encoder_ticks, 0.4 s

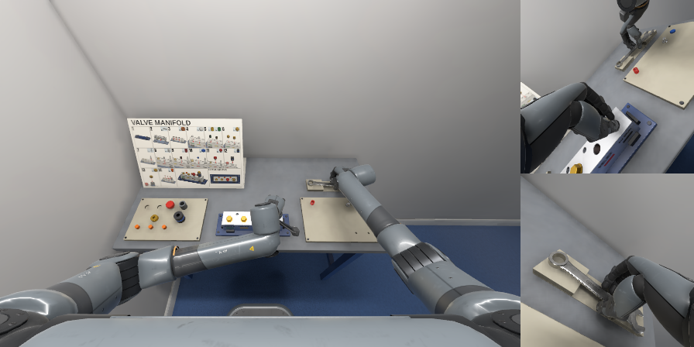R joints 23 28 -23 59 25 -38 18, 648 -350 16, -1 0 -100, 100 -4 -1, 26, tips 17 26 124, 25 68 125, 6 68 124, -13 40 67. L joints 24 23 -72 101 -5 -68 66, 446 -58 89, 1 1 -100, -95 30 -1, 3, tips 18 -37 123, 24 -55 124, 6 -57 124, -13 -42 58. Torso joints 868. Base. Head 0 52. Camera 125 0 753, 62 0 -78, 0 -100 0
2307,2366,1785,2714,2335,1616,2251,26,17,26,124,25,68,125,6,68,124,-13,40,67,2320,2313,1233,3202,1995,1272,2801,3,18,-37,123,24,-55,124,6,-57,124,-13,-42,58,868,0,0,2048,2048,2635

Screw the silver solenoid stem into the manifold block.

2308,2368,1786,2714,2337,1615,2249,26,17,25,124,25,68,125,6,68,124,-13,40,66,2552,2478,1107,3232,2457,1615,2297,0,18,-47,120,24,-50,122,6,-53,122,-13,-42,57,867,0,0,2048,2049,2634
